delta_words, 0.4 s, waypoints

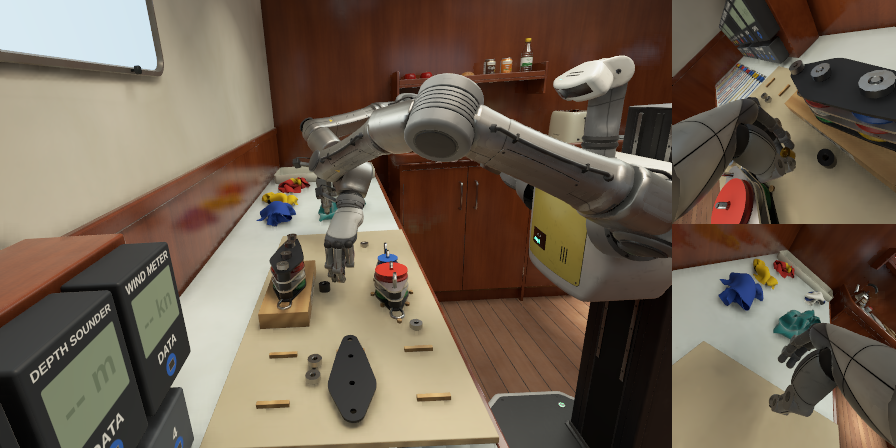R -51 334 1174, 0 100 0, 0 0 100, 52, tips 13 17 134, 26 85 136, 7 85 135, -11 43 71. L -15 381 781, 0 100 0, 27 0 96, 10, tips 16 -36 134, 25 -62 135, 7 -62 135, -11 -45 63. Base. Camera 1269, -2 32 95, 100 6 0

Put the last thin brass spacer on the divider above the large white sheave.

R right 0 open 1t500500500m500500500r500500500 L right 32 up 20 away 28 cw 17 close 10t500484495i498509497m500507497r500498497 B500500500
